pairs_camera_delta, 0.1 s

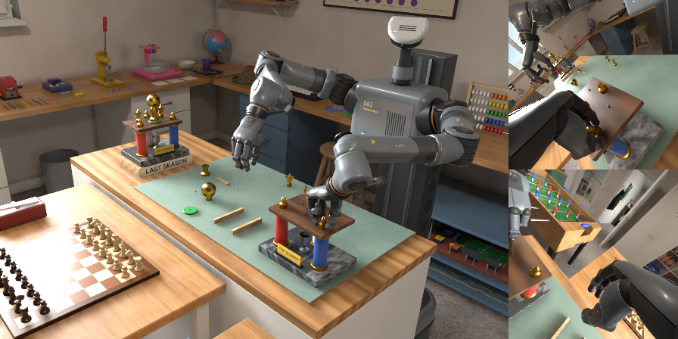R -15 -18 1391, -2 91 40, -54 33 -78, 30, tips 17 24 124, 26 70 124, 6 70 124, -13 40 67. L 183 138 1238, -4 91 42, 47 39 -79, 17, tips 19 -29 123, 25 -63 124, 6 -63 125, -13 -42 57. Base. Camera 799, 2 -91 -40

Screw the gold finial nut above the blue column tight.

R: position x=-1 y=+1 z=+0 rotation rx=+0.0 ry=+0.0 rz=-0.1 grip=-1 thumb thumb_x=+0 thumb_y=+0 thumb_z=+0 index index_x=+0 index_y=+0 index_z=+0 middle middle_x=+0 middle_y=+0 middle_z=+0 ring ring_x=+0 ring_y=+0 ring_z=+0 | L: position x=-3 y=-1 z=-1 rotation rx=-0.3 ry=+14.6 rz=+6.5 grip=-15 thumb thumb_x=-1 thumb_y=-7 thumb_z=-2 index index_x=+0 index_y=+3 index_z=-1 middle middle_x=+0 middle_y=+4 middle_z=-2 ring ring_x=+0 ring_y=-1 ring_z=+0 | base forward=+0 left=+0 turn_left=+0.0
